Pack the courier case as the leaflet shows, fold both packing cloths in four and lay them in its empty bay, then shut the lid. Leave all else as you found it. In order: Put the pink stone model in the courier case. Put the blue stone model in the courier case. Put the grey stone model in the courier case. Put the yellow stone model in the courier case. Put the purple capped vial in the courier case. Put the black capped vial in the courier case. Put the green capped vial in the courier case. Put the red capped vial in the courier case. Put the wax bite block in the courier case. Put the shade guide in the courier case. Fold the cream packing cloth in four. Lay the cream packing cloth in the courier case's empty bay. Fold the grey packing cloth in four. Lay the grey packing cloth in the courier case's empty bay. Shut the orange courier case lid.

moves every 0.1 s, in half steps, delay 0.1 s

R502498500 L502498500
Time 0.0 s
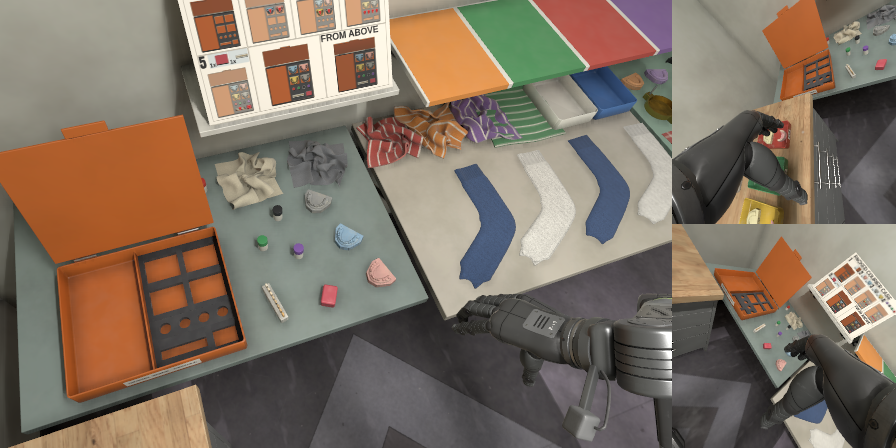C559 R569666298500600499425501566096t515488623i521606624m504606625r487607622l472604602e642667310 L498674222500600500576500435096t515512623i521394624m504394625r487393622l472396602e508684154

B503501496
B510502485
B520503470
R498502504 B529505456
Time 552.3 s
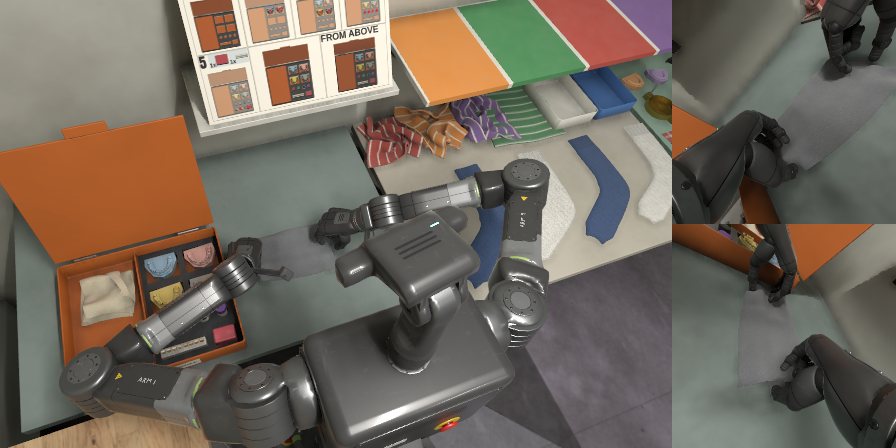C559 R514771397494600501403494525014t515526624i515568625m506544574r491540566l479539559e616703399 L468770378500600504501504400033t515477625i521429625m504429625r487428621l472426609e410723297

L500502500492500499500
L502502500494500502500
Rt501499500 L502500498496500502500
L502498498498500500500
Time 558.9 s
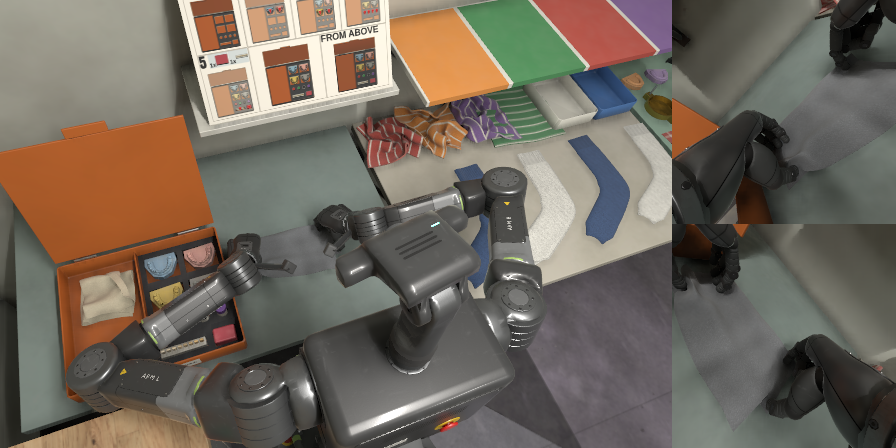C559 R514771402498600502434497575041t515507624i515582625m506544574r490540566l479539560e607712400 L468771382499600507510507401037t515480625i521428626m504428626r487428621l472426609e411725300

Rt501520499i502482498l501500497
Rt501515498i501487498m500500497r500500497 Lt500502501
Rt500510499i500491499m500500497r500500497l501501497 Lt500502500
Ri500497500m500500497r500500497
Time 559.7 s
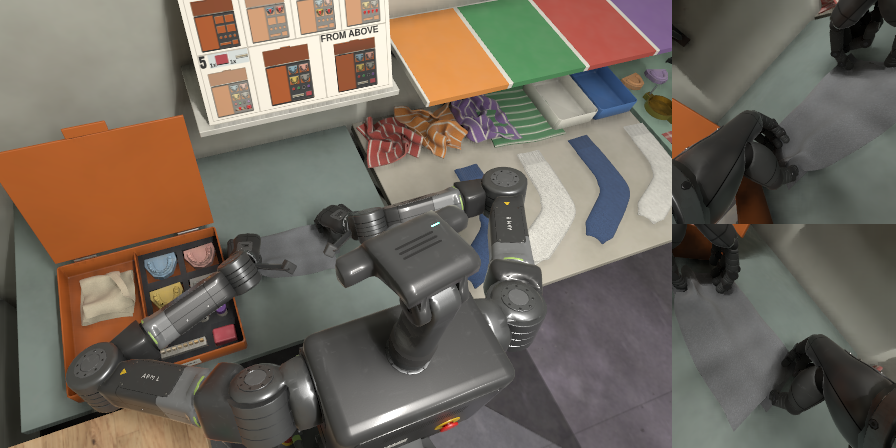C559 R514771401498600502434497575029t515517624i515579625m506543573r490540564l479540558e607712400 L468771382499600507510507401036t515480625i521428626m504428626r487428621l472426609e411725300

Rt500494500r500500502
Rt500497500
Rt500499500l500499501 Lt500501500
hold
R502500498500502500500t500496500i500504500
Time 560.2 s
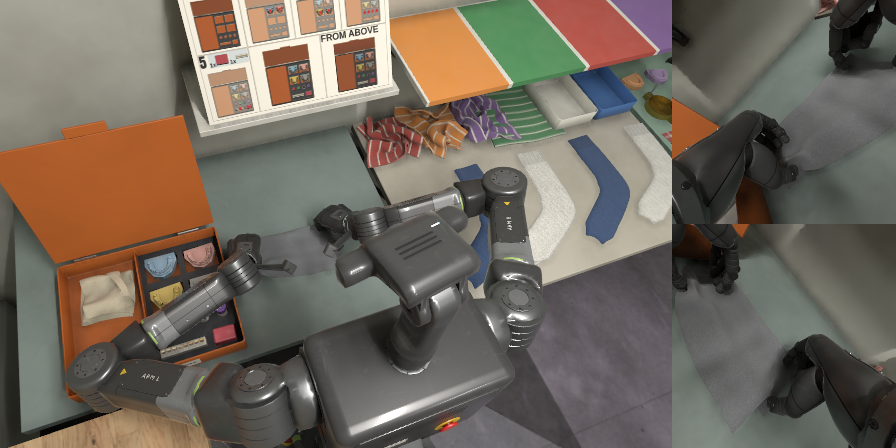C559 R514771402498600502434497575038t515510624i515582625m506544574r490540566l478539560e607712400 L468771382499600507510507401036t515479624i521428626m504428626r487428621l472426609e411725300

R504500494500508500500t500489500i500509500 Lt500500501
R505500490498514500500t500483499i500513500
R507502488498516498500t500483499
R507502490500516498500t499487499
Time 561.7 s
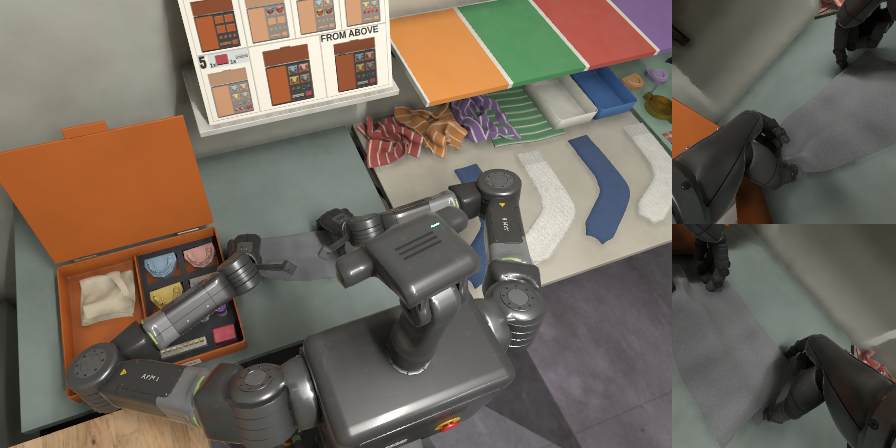C559 R515771399499600502444498583058t514497624i515596625m506544574r490540566l478539560e605714400 L468771382499600507510507401036t515479624i521428626m504428626r487428621l472426609e411725300

hold
Rt501503501
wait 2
R500492500
R500482500
R500476500t501500500
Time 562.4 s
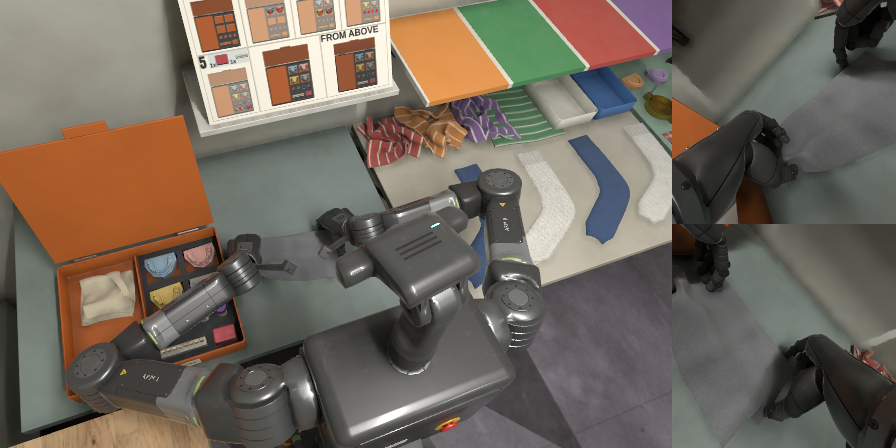C559 R515770399499600502444498583056t515499625i515596625m506544574r490540566l478539560e605714400 L468771382499600507510507401035t515479625i521428626m504428626r487428621l472426609e411725300

R502476500t500498500
R502484500
hold
R500498498
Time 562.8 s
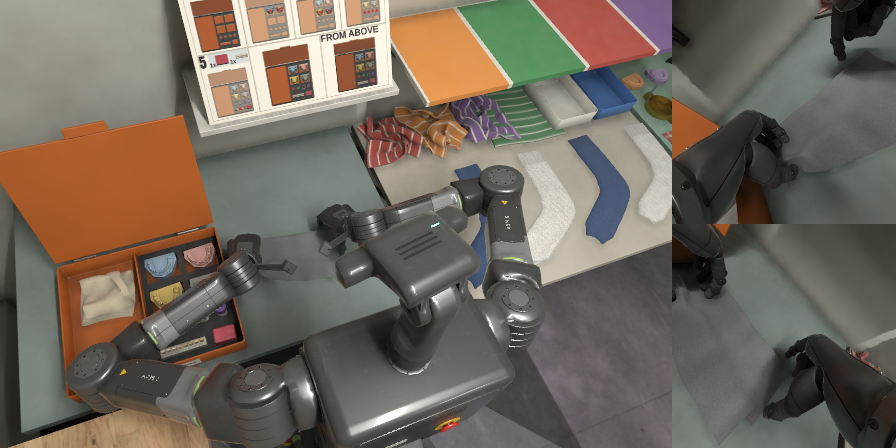C559 R515767399499600502444498583057t515497625i515596625m506544574r490540566l478539560e605712400 L468771382499600507510507401035t515479625i521428626m504428626r487428621l472426609e411725300

Lt500499500
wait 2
R501498492500490500500t500504500i500495500 Lt501499499
R499498482500480500500t500510500i500489500
R497498478500476500500t500510500i500489500
R497498478498476500500t500510500i500489500
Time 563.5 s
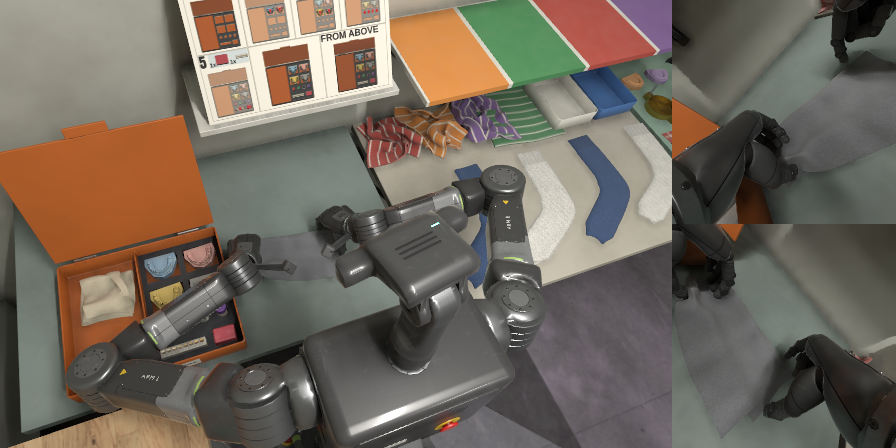C559 R515766398499600502438498578051t515501625i515591626m506544574r490540566l478539560e606711400 L468771382499600507510507401035t515478624i521428626m504428626r487428621l472426609e411725300

R499498478498476500500t500510500i500489500
R499500478500476500500t500509500i500489500
R499500478500476502500t500509500i500495500 Lt500500501
R499498478500476502500t500499500i500498500
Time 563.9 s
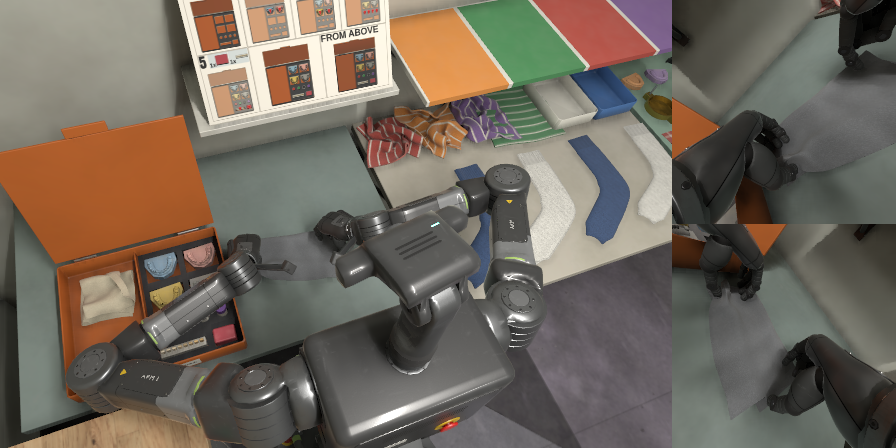C559 R514767393499600501425499566032t515514625i515577626m506544574r490540566l478539560e608710400 L468771382499600507510507401034t515478624i521428626m504428626r487428621l472426609e411725299

R499496478500476500500t500505499i501491499m500500499r500501499l501500499
R498498476500476500500t500502500i500498500m500500501r500500501l501500500
R498500476500476500500t500505499i500496499m500500501r500500501
R497498478500476500500i499503500m500500501r500500501
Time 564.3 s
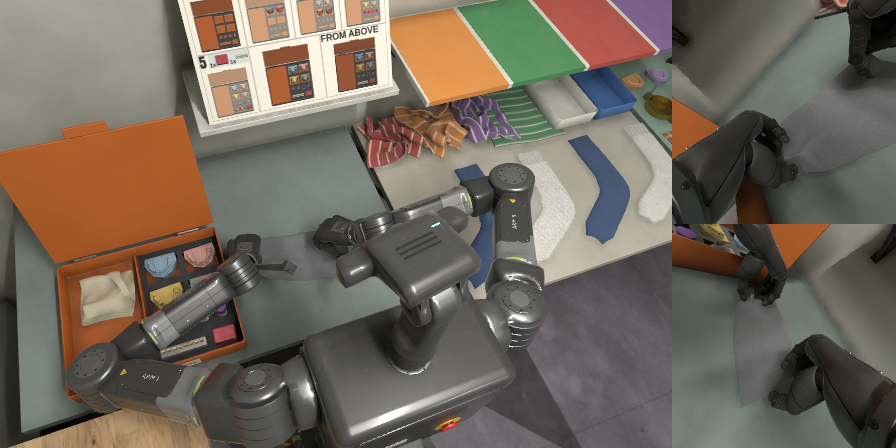C559 R514766388498600501414498552023t515518624i516570625m506544574r490540565l479539559e610709400 L468771382499600507510507401034t515478624i521428626m504428626r487428621l472426609e411725299

R497498478500476500500t500501500 Lt500501501
R500498476498476500500
R500500476498476500500 Lt500501500
R497500478500476500500
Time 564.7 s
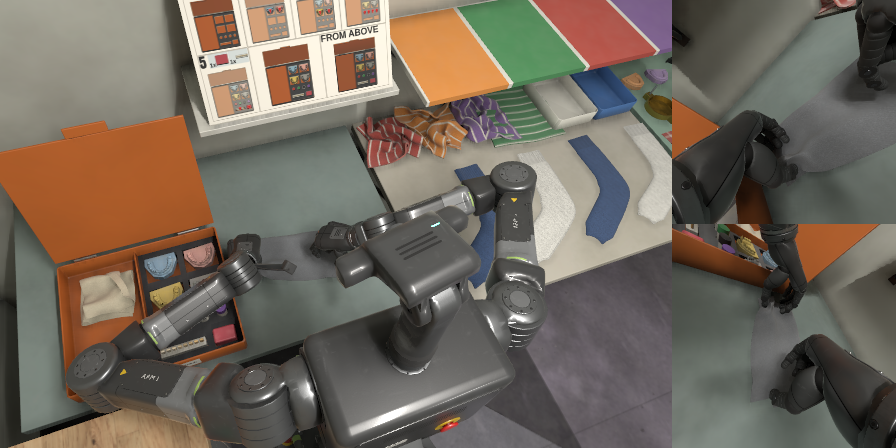C559 R513766383499600501407498536023t515520624i515573625m506544575r490540566l479539560e611707400 L468771382499600507510507401034t515478625i521428626m504428626r487428621l472426609e411725300

R497500478500476500500 Lt500502500
R497498480500478500500
R499498488500486502500
hold
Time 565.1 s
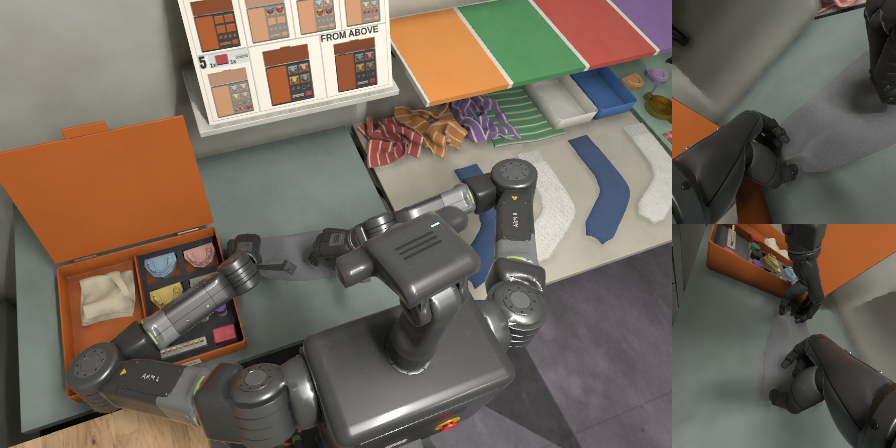C559 R512767379499600501402499519023t515520624i515573625m506544575r490540566l479539560e610705400 L468771382499600507510507401035t515478624i521428626m504428626r487428621l472426609e411725300

hold
R502504498 Lt500502500
R502508498
R502510498
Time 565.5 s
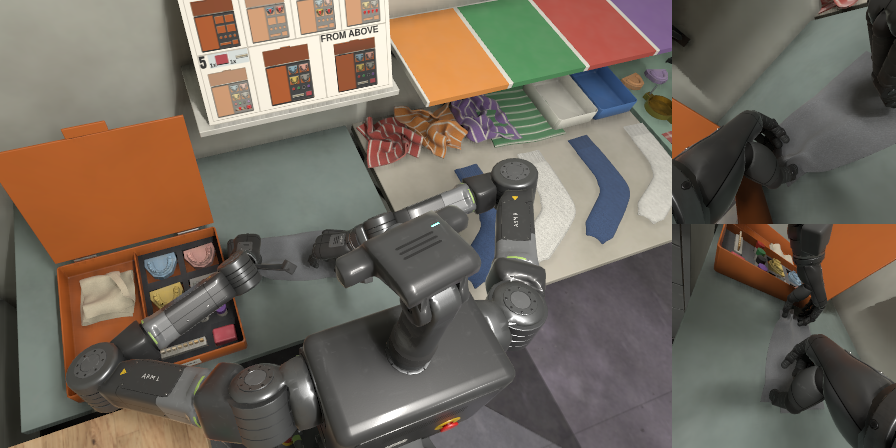C559 R512767378498600500401498517023t515520624i515573625m506544575r490540566l479539560e611705400 L468771382499600507510507401035t515478624i521428626m504428626r487428621l472426609e411725300

R500510500
R500510500
R502508500
R502508498
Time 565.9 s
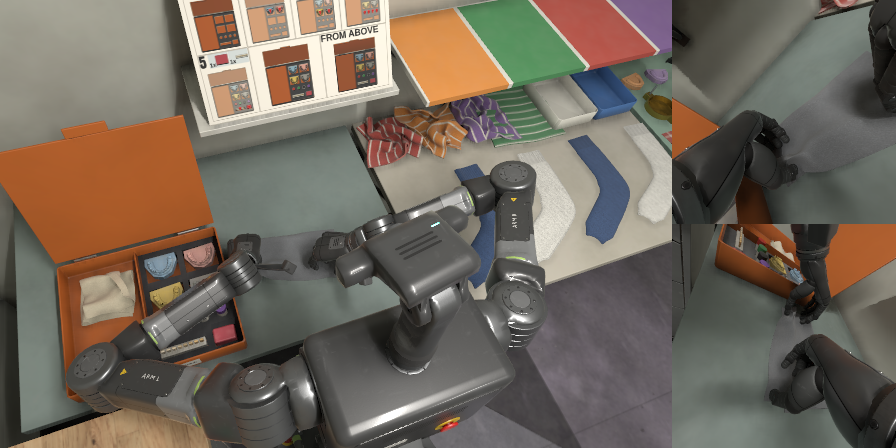C559 R512769378498600500401498517023t515520624i515573625m506544575r490540566l479539560e611707400 L468771382499600507510507401035t515478624i521428626m504428626r487428621l472426609e411725300

R502510498
hold
hold
R498500500t500503500i500498500
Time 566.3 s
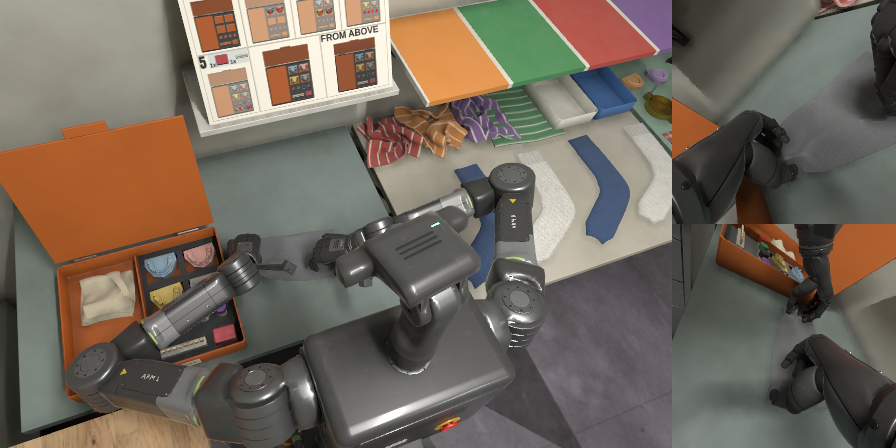C559 R513771378498600500401498517023t515520624i515573625m506544575r490540566l479539560e611708400 L468771382499600507510507401035t515478624i521428626m504428626r487428621l472426609e411725300

R496500500t500505500i500496500
hold
R500500500500500500500t500505500i500496500
Rt500503499
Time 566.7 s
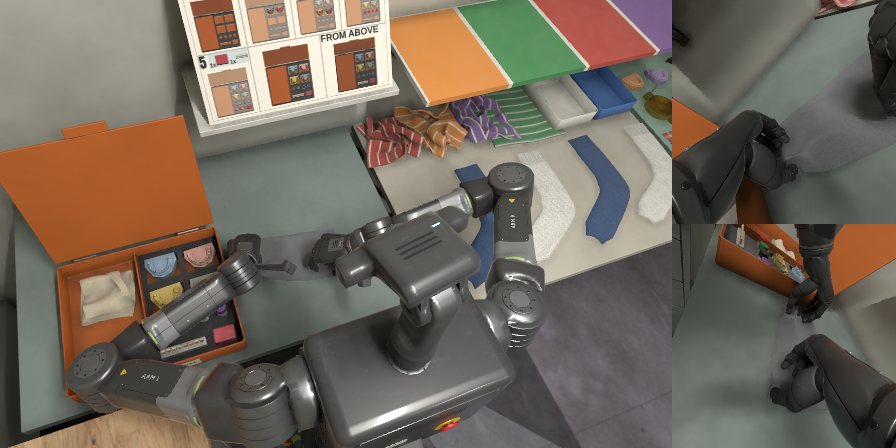C559 R512771378498600500401498517018t515524624i515570625m506544574r490540566l479539560e610708400 L468771382499600507510507401035t515478624i521428626m504428626r487428621l472426609e411725300

Rt500507499i501493499m500500497r500500498l500500498
R500500500t500510498i501490498r500500497
Rm500500497l501500497
R498500500t500507498i500494498m500500497r500500497
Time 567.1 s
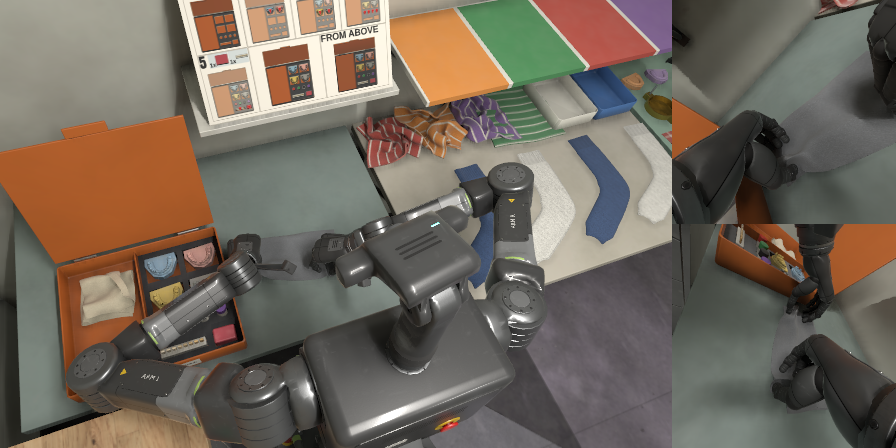C559 R512771378498600500401498517006t515532623i516562624m506544572r490540564l479539558e610708400 L468771382499600507510507401035t515478624i521428626m504428626r487428621l472426609e411725300

R496500500t500504499i500496499m500500497r500500497l501501497 Lt500502501
R496498502m500500497
Rt500502500m500500497r500500497l500500498
Rt500502500i500498500m500500497r500500497l500500498
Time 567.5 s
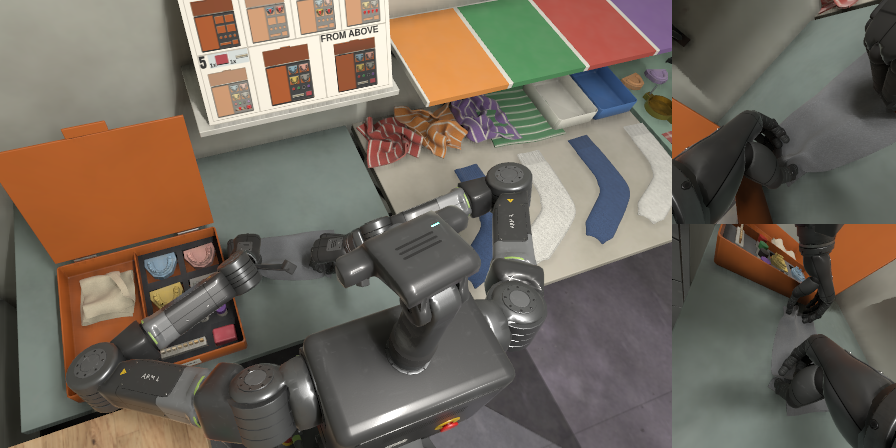C559 R511771378498600500401498517000t515537622i516557623m506544568r490540561l479540555e609708400 L468771382499600507510507401035t515478625i521428626m504428626r487428621l472426609e411725300

Rt500502500i500498500m500500497l500500498
Rt500502500i500498500m500500497r500501497l500501498
Rt500503500i500498500l500501498
Ri500497500m500501498
Rt500503499r499501499l500501499
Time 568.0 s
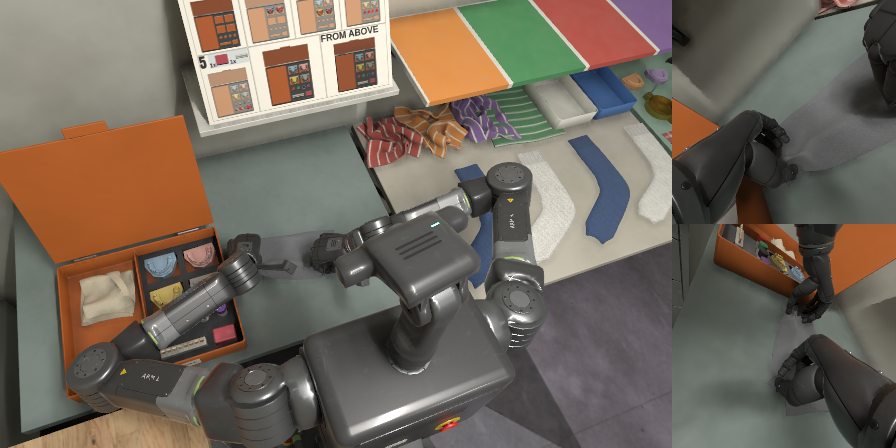C559 R511771378498600500401498517000t516539622i516555623m506544564r491541557l479540552e609708400 L468771382499600507510507401035t515478625i521428626m504428626r487428621l472426609e411725300

R498498498t501504499i501496499 Lt500503500
Ri501496499r499502499l500501499
R498500500
Rt500505499
Ri500495499
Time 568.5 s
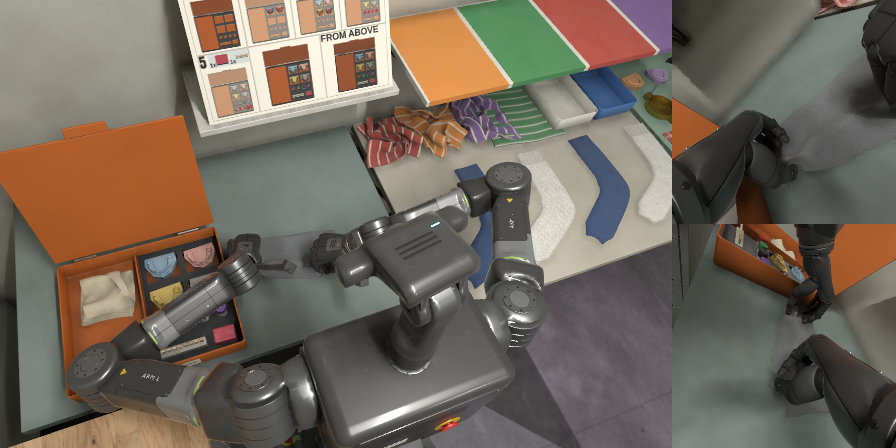C559 R511771378498600500401498517000t516539623i517554624m506545563r490542556l478542551e609708400 L468771382499600507510507401035t515479624i521428626m504428626r487428621l472426609e411725300

hold
Rt500506498
Ri501494498
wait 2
L502502498496500500500
L500500498494502500500
L500498498494502502500
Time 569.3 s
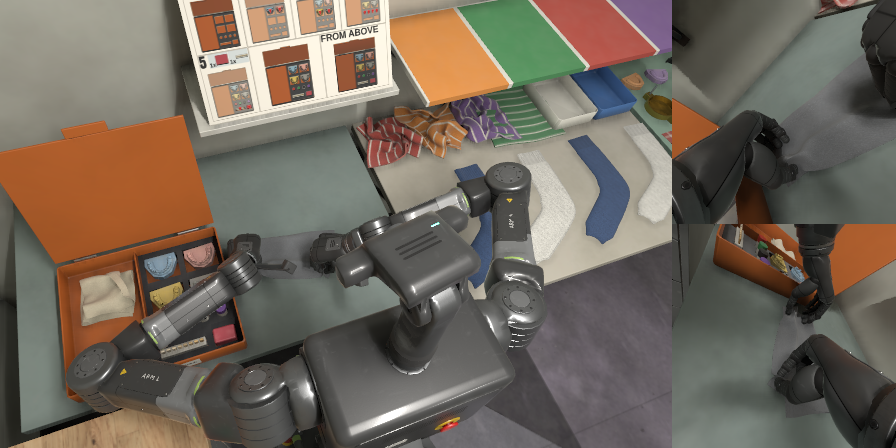C559 R511771378498600500401498517000t515539623i516554624m506545563r490543556l478542551e609708400 L468771382500600506510506401035t515479624i521428626m504428626r487428621l472426609e411725300

L500496498494502502500
L502496500492502499500
L502496500t500498500
L502496500498500500500
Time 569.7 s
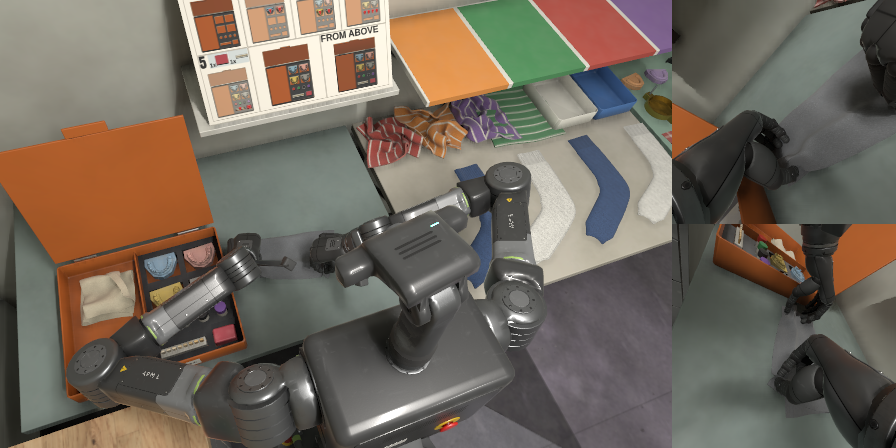C559 R511771378498600500401498517000t515539623i516554624m506545563r490543556l478542551e609708400 L468771382500600501508501400037t515481625i521428626m504428626r487428621l472426609e411724302

hold
hold
hold
L502498496t500494500i500506500m500506500r500505500l500505500
L503498492
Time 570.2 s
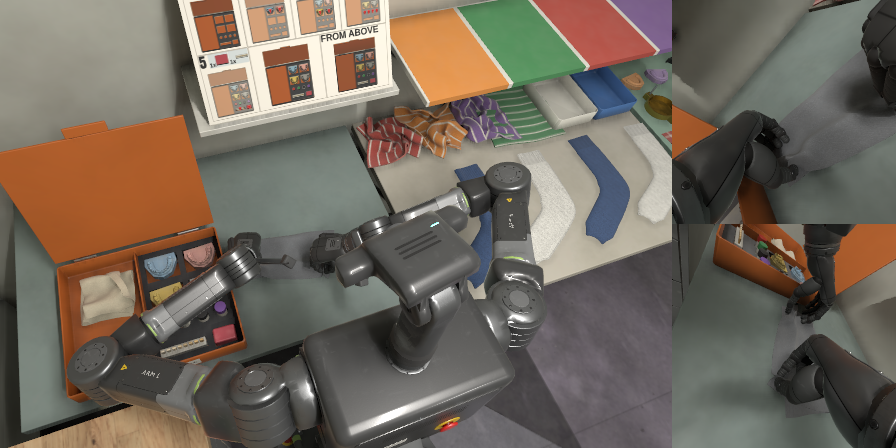C559 R511771378498600500401498517000t515539623i516554624m506545563r490543556l478542551e609708400 L468771382500600500508500400036t515479625i521428626m504428626r487428621l472426609e412724302

L501498492t500494500i500507500m500506500r500505500l500505500
Lt500498499i500503499m500501499r500506500l500506500
Lt500493498i500505499m500502499r500508500l500508500
Lt501489497i500506498m500503499r500507500
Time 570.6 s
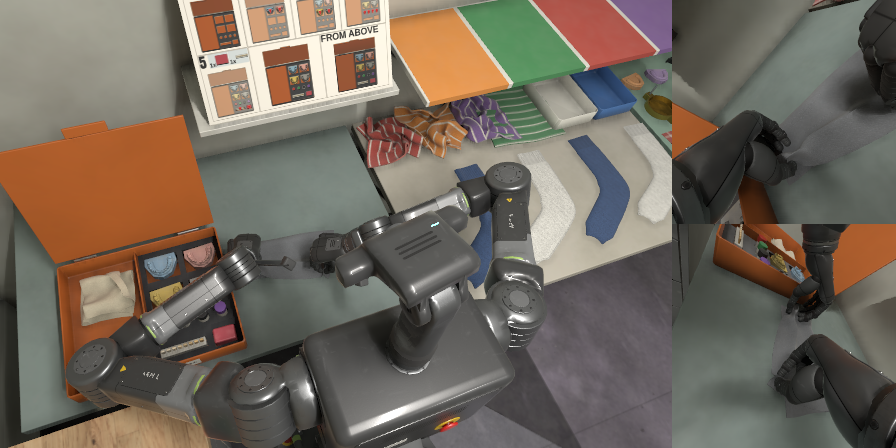C559 R511771378498600500401498517000t515539623i516554624m506545563r490543556l478542551e609708400 L468771381500600500508500400023t515473625i521435626m504435626r487434621l472432609e411724301

hold
hold
L502498498m500501500r500501500l500501500
L502500494i500502500m500501500r500501500
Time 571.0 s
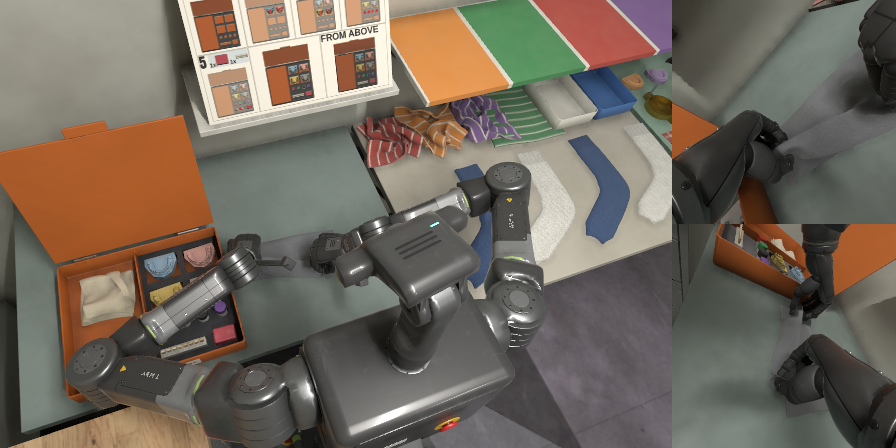C559 R511771378498600500401498517000t515539623i516554624m506545563r490543556l478542551e609708400 L468771381500600500508500400009t516463622i521440624m504438624r487440621l472438609e411724301

Ll500501500
Lt500499500m500501500r500501500
Lm500501500r500502500l500501500
Lt500498500i500501500m500501500l500501500
Li500502500m500501500l500502500
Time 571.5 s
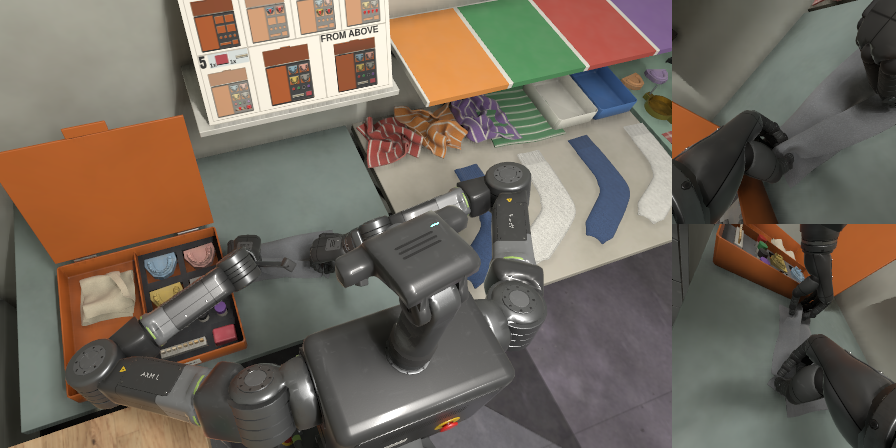C559 R511771378498600500401498517000t515539623i516554624m506545563r490543556l478542551e609708400 L468771380500600500508500400006t516461622i521442624m504439624r487443622l472440609e411724301

Lm500501500r500501500
Lt499498500m500502500r500501500
Li500502500l501501500
Lr500501500
L502498498t500498500i500503500m500502500r500502500l500502500
Lt500497499i500503499l500502500
Lm500502500r500502500l500502500
L502498498t500496499i500503499m500502500r500502500l500502500
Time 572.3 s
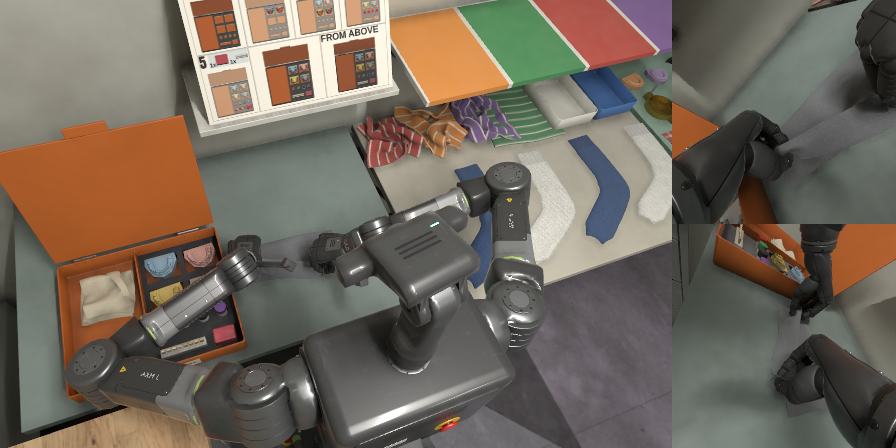C559 R511771378498600500401498517000t515539623i516554624m506545563r490543556l478542551e609708400 L468771380500600500508500400002t516460622i521444625m504442625r487445622l472443609e411724301

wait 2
Li500504499m500502499r500501500
Lt500496499l500501500
hold
R500498498 L502496498t500495499
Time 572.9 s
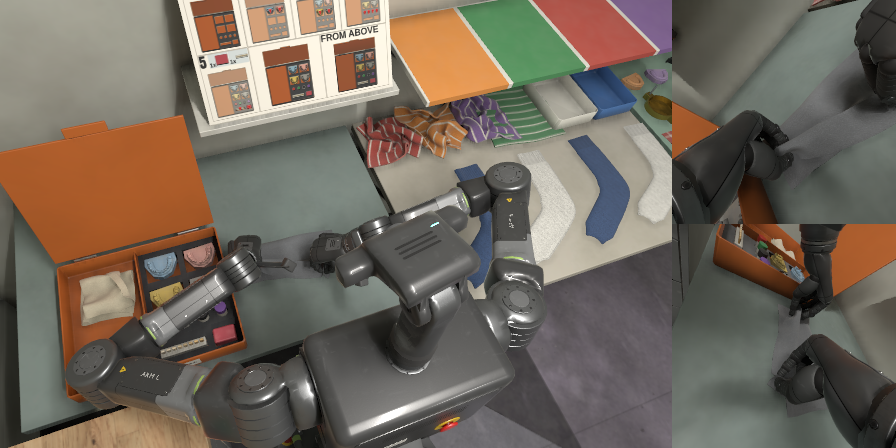C559 R511771378498600500401498517000t515539623i516554624m506545563r490543556l478542551e609708400 L468771380500600500508500400001t516460623i521444625m504444625r487448622l472446609e411724301

R500496498 L502494498r500501500
R500494498 L500492500
R500492500 L500492500i499505498m500502499l500501500
R502492500 L500492500t500495498
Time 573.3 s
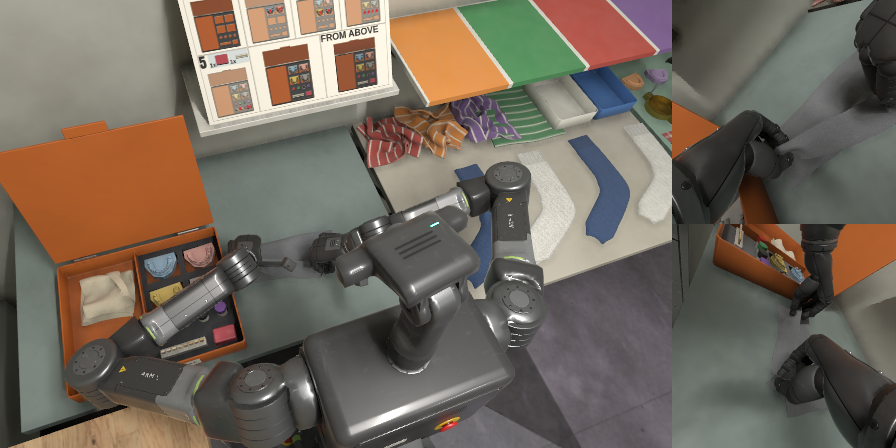C559 R511771378498600500401498517000t515539623i516554624m506545563r490543556l478542551e609708400 L468770380500600500508500400001t516459623i521444625m504444625r487448622l472446609e411724301

R502492500 L500492502
R502490502 L500490502
R502488504 L500490502i500505499
R502486504 L502490502
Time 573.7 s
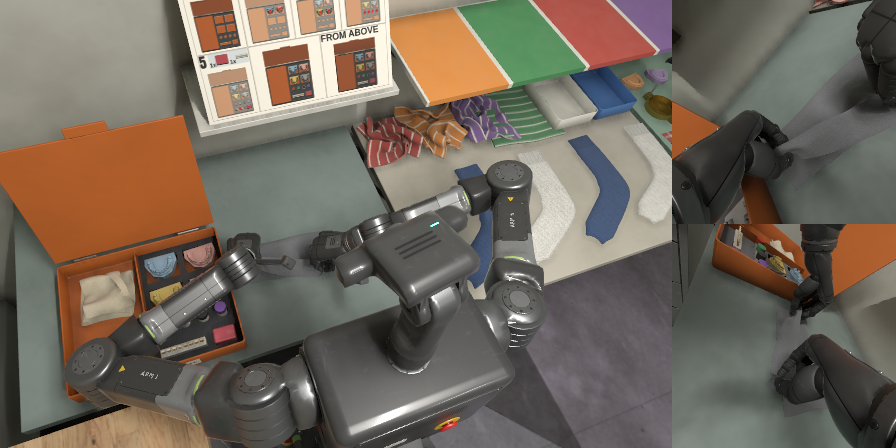C559 R511769379498600500401498517000t515539623i516554624m506545563r490543556l478542551e609707401 L468769380500600500508500400001t516459623i520444625m504444625r487448622l472447609e411723301

R502484506 L502490502
R502484506 L502490502
R500484506 L500490502
R500486506 L500490502
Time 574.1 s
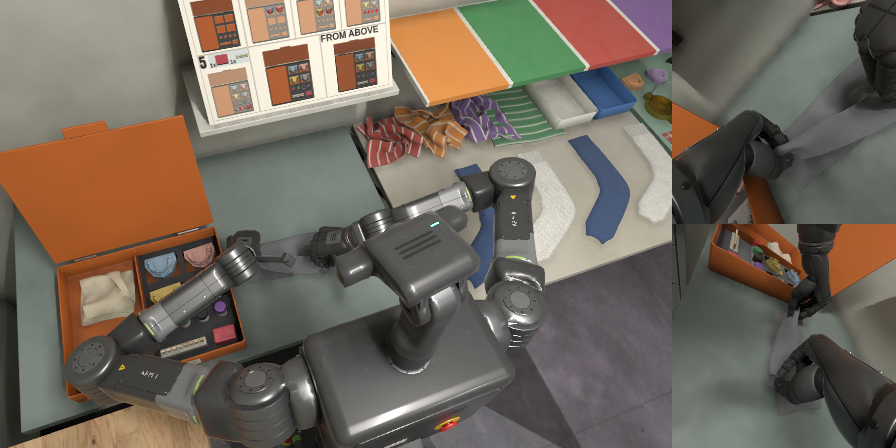C559 R511766380498600500401498517000t515539623i516554624m506545563r490543556l478542551e609705401 L468767381500600500508500400001t516460623i521444625m504444624r487448622l472447609e411722302

R500486506 L500488504
R502488504
L500494500
R502498500
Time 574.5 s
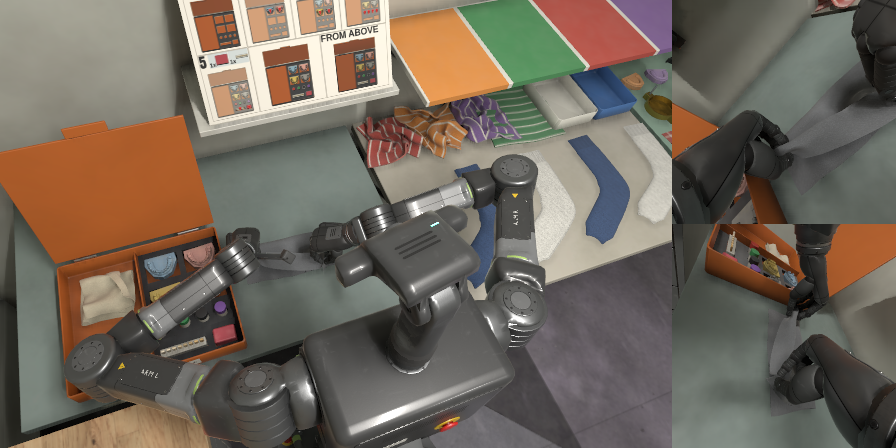C559 R510764382498600500401498517000t515539623i516554624m506545563r490543556l478542551e610703401 L467765382500600500508500400001t516460623i521444625m504444624r487448622l472447609e411722303

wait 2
R502496500 L502498500
R499490510500502498500 L499496508
R497480520e494476504 L497492514
R492476526500504498500 L497490518
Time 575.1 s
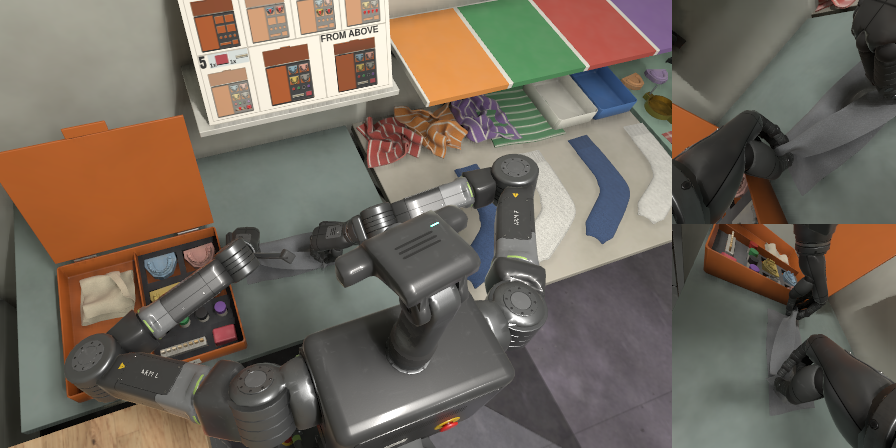C559 R510763383499600500402499517000t515539623i516554624m506545563r490543556l478542551e610702401 L467765382500600500508500400001t516460623i521444625m504444624r487448622l472447609e411722303

R492474526 L497490518
R494474526500504498500 L497490516
R494474524500504500500 L495490516
R492474526500504500500 L497490516
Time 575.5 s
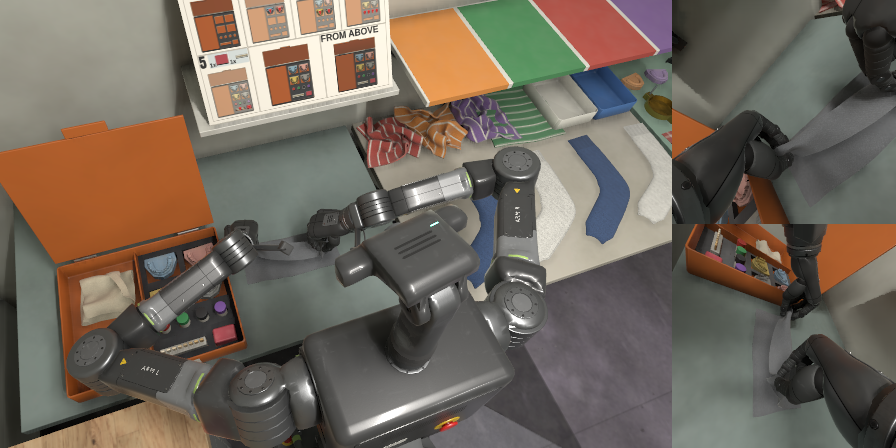C559 R509758388500600500402500520000t515539623i516554624m506545563r490543556l478542551e608697402 L466764386500600500508500400001t516460623i521444625m504444624r487448622l472447609e412721306

R492474528500504498500 L497492518
R494480532 L497494518
R494488532500502500500 L495496520
R494490532 L495498518
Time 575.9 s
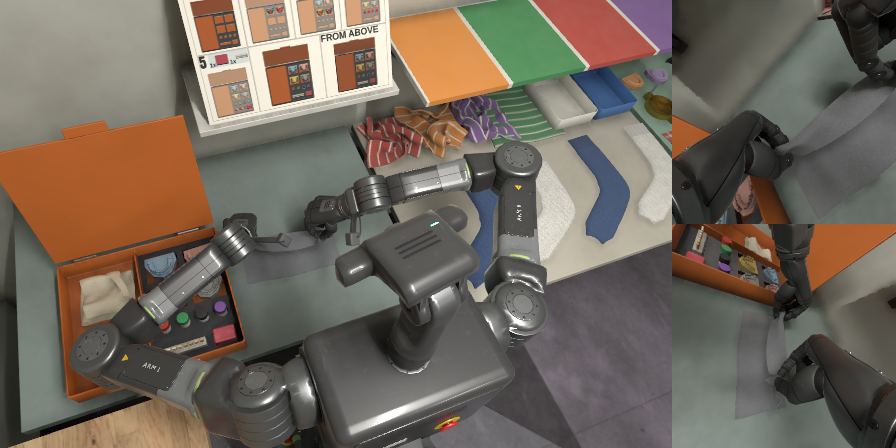C559 R507754395501600500403501522000t515539623i516554624m506545563r490543556l478542551e607694402 L465762390500600500508500400001t516460623i521444625m504444624r487448622l472447609e412721308

R494490534500504500500 L497498518
R494488534500504500500 L497498518e501494512
R496490530 L497498518
R499492518 L497498510
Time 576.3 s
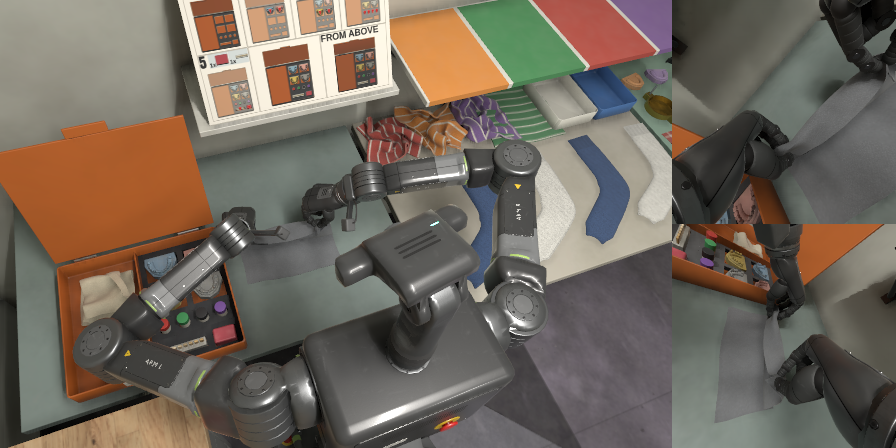C559 R505752402501600499403501525000t515539623i516554624m506545563r490543556l478542551e606693402 L464762395500600500508500400001t516460623i521444625m504444624r487448622l472447609e413721310

R500496506500502500500
hold
hold
hold
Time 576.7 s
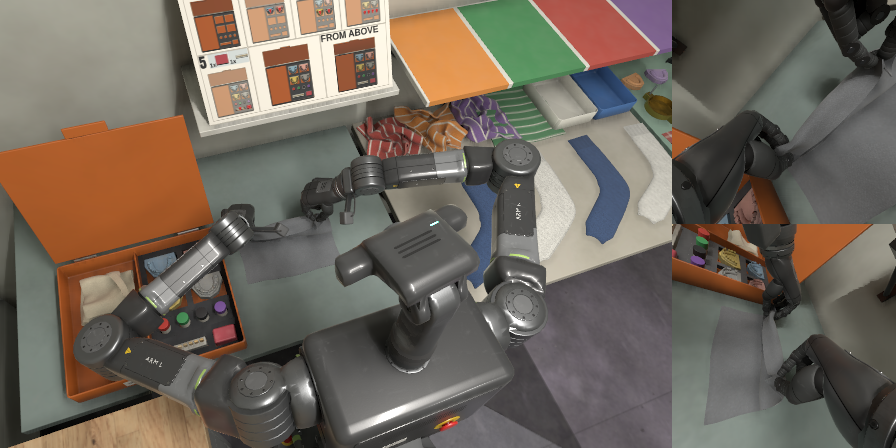C559 R505751405501600499403501525000t515539623i516554624m506545563r490543556l478542551e606692402 L463762396500600500508500400001t516460623i521444625m504444624r487448622l472447609e413720311

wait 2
R500492504 L500494502
R497484512500502500500 L498490504
R495478516500504500500 L500486506
R495480514500504500500 L500488506
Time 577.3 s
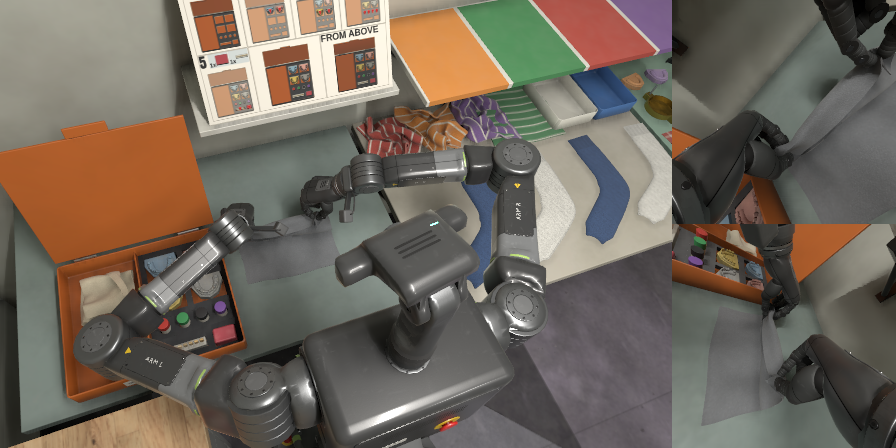C559 R504750406501600499403501526000t515539623i516554624m506545563r490543556l478542551e605692403 L463762397500600500508500400001t516460623i521444625m504444624r487448622l472447609e413720312

R495480514502504502500 L500486506
R495480516 L500486504
R495480516500504500500 L500486506
R495482514 L500488506
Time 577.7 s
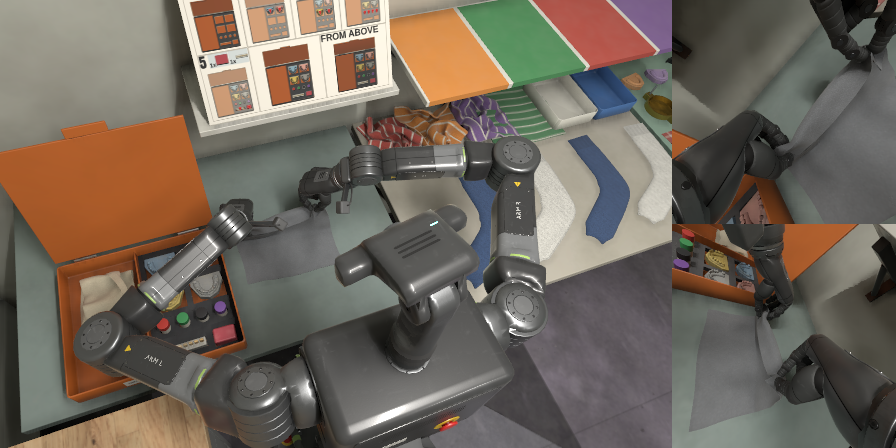C559 R503746409500600500404500529000t515539623i516554624m506545563r490543556l478542551e604690403 L462759398500600500508500400001t516460623i521444625m504444624r487448622l472447609e413719313

R497488508 L500492504
hold
hold
hold
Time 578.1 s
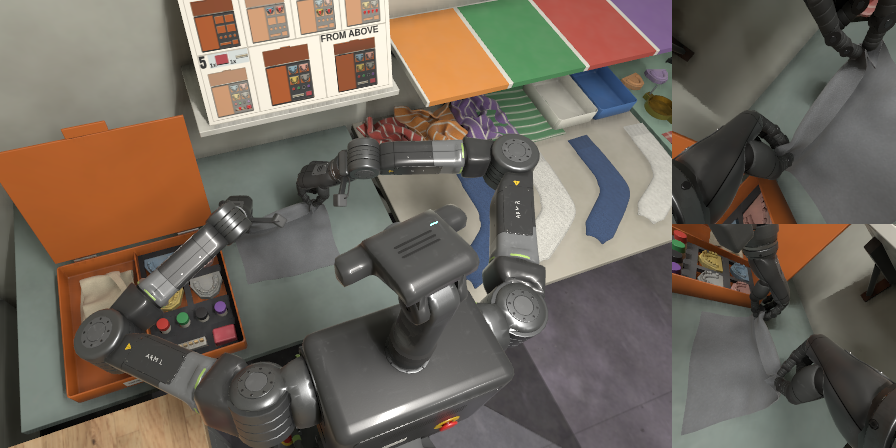C559 R502744411501600499405501530000t515539623i516554624m506545563r490543556l478542551e603689403 L462758399500600500508500400001t516460623i521444625m504444624r487448622l472447609e413719314

hold
R505502488498500500500 L502500494498502500500
R507506478496500498500 L505502490496502498500
R510508475496500498500e506496498 L505502488494502498500
R510506475494498498500 L505502486494504498500
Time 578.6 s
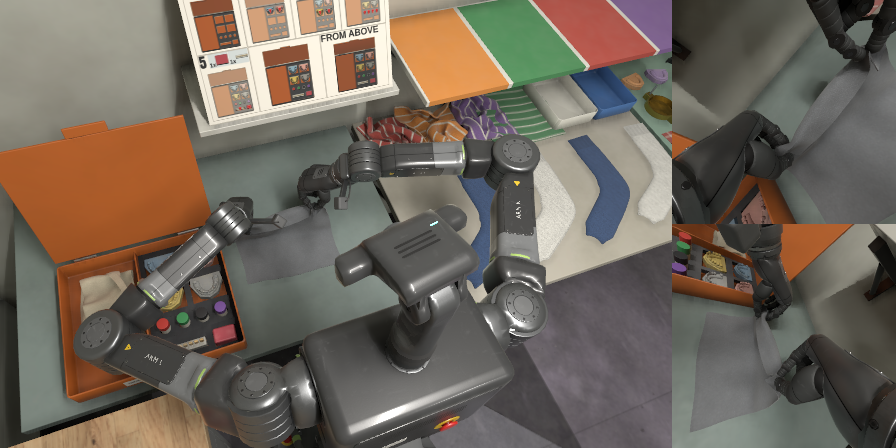C559 R503745409502600498405502530000t515539623i516554624m506545563r490543556l478542551e604689403 L463758398501600498507498400001t516460623i521444625m504444624r487448622l472447609e413719313

R510504475494498500500 L505502486494504498500
R510508473494498498500 L505502488494502498500
R510508477494498498500 L505502490494502500500
R510510477494498498500 L505504490496502500500
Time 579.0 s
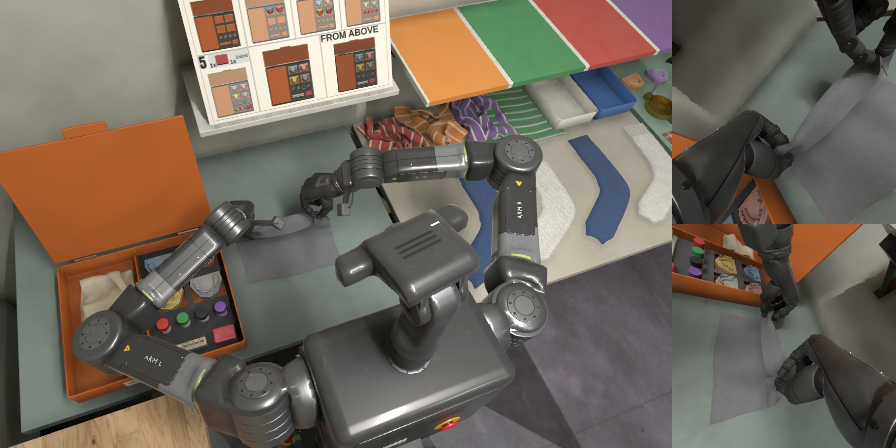C559 R505747403503600494404505529000t515539623i516554624m506545563r490543556l478542551e605689402 L463759396502600494505494400001t516460623i521444625m504444624r487448622l472447609e413718313

R510512477494498498500 L505504490496502498500
R507514478494498498500 L503504488496502498500
R507514478494498500500 L503506490496504498500
R507512478494498500500 L505506490496504498500
